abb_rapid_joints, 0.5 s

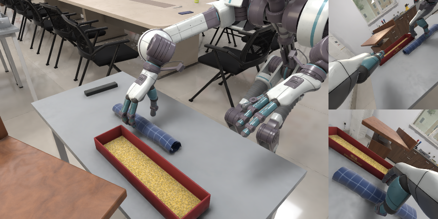R joints 104 30 -63 95 41 -85 54, 873 -51 836, 0 0 -100, 100 3 0, 75, tips 22 9 153, 30 104 154, 5 105 154. L joints -3 106 36 127 62 -46 54, 686 330 910, 14 -2 -99, -97 17 -14, 35, tips 72 -128 92, 38 -177 119, 6 -189 126. Torso joints 281. Base. Camera 1303 580 1363, -54 -64 -55, -76 65 -2
T_ROB_R: MoveAbsJ [104.4,29.7,-63.2,95.3,41.4,-85.0,53.5], vmax, fine, tool0;
T_ROB_R: g_MoveTo 74.5;
T_ROB_R: Set_thumb [21.8,9.4,153.2];
T_ROB_R: Set_index [29.7,103.9,154.4];
T_ROB_R: Set_middle [5.4,104.6,154.0];
T_ROB_L: MoveAbsJ [-2.6,106.5,35.8,126.8,62.3,-46.0,53.7], vmax, fine, tool0;
T_ROB_L: g_MoveTo 35.0;
T_ROB_L: Set_thumb [72.2,-127.8,91.8];
T_ROB_L: Set_index [38.1,-177.1,119.0];
T_ROB_L: Set_middle [5.9,-189.3,125.7];
Set_torso [281.3];
Set_base [0.0,0.0,0.0];

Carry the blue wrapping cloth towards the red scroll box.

T_ROB_R: MoveAbsJ [103.0,29.7,-63.6,94.9,40.2,-83.6,53.7], vmax, fine, tool0;
T_ROB_R: g_MoveTo 71.3;
T_ROB_R: Set_thumb [21.3,12.5,153.2];
T_ROB_R: Set_index [29.7,104.7,154.7];
T_ROB_R: Set_middle [5.6,104.7,154.1];
T_ROB_L: MoveAbsJ [-2.5,106.5,35.9,126.9,62.4,-46.1,53.6], vmax, fine, tool0;
T_ROB_L: g_MoveTo 34.9;
T_ROB_L: Set_thumb [72.3,-127.7,91.8];
T_ROB_L: Set_index [38.0,-177.1,119.0];
T_ROB_L: Set_middle [5.9,-189.4,125.6];
Set_torso [280.4];
Set_base [0.1,0.1,0.0];
